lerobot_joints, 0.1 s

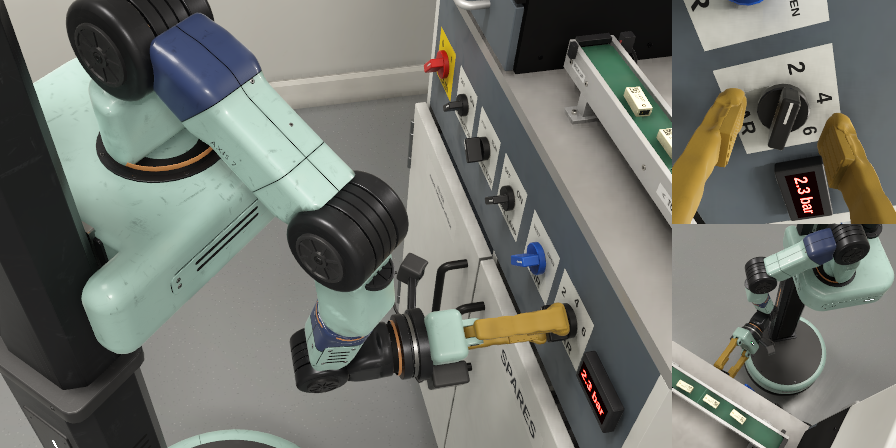R joints 92 110 88 132 102 -75, 213 -320 785, 70 -71 0, -33 -33 88, 50. Torso joints 730. Camera -279 -420 1412, 57 40 -72, 57 -82 -1
{"j1.pos": 91.6, "j2.pos": 110.0, "j3.pos": 88.0, "j4.pos": 132.2, "j5.pos": 102.1, "j6.pos": -75.1, "grip.pos": 50, "t1.pos": 730.0}

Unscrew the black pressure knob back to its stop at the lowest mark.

{"j1.pos": 97.1, "j2.pos": 110.7, "j3.pos": 90.4, "j4.pos": 126.2, "j5.pos": 102.7, "j6.pos": -78.8, "grip.pos": 50, "t1.pos": 730.0}
